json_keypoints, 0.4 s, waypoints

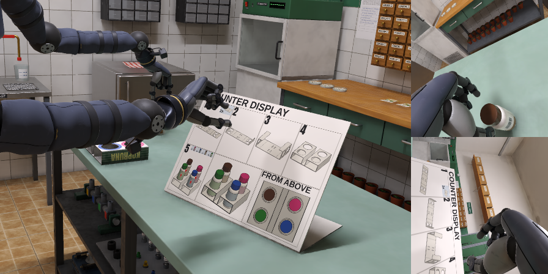R 595 -121 271, 92 18 -34, 5 83 56, 20, tips 15 22 124, 15 71 125, 6 43 74, -10 40 66, -21 39 59. L 548 625 146, 0 0 -100, -77 -64 0, 39, tips 15 -10 124, 15 -83 125, 6 -44 74, -10 -40 66, -21 -39 60. Base. Camera 346 -1075 510, 21 94 -29, 98 -20 6
{"right": {"points": [484.1, -142.3, 312.4, 593.7, -137.7, 260.0, 595.8, -104.8, 282.4], "thumb": [15.1, 22.4, 124.2], "index": [15.0, 71.2, 125.2], "middle": [6.2, 43.2, 73.7], "ring": [-9.8, 40.2, 66.2], "little": [-21.4, 39.2, 59.4]}, "left": {"points": [547.5, 625.5, 265.9, 524.9, 606.5, 146.0, 570.2, 643.7, 145.9], "thumb": [14.8, -10.0, 124.3], "index": [14.6, -83.4, 125.1], "middle": [6.0, -43.8, 74.1], "ring": [-9.9, -40.3, 66.2], "little": [-21.4, -39.4, 59.7]}, "base": [0.0, 0.0, 0.000]}

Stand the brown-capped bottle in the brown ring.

{"right": {"points": [483.8, -142.1, 312.6, 593.4, -137.4, 260.2, 595.5, -104.7, 282.5], "thumb": [14.9, 22.4, 124.2], "index": [14.9, 71.3, 124.9], "middle": [6.1, 43.3, 73.0], "ring": [-9.9, 40.2, 66.5], "little": [-21.5, 39.2, 58.8]}, "left": {"points": [544.6, 629.6, 226.1, 526.4, 614.2, 106.1, 563.3, 644.5, 106.1], "thumb": [15.3, -16.4, 124.3], "index": [15.1, -74.6, 125.1], "middle": [6.0, -43.6, 74.6], "ring": [-9.9, -40.3, 66.4], "little": [-21.5, -39.3, 60.2]}}
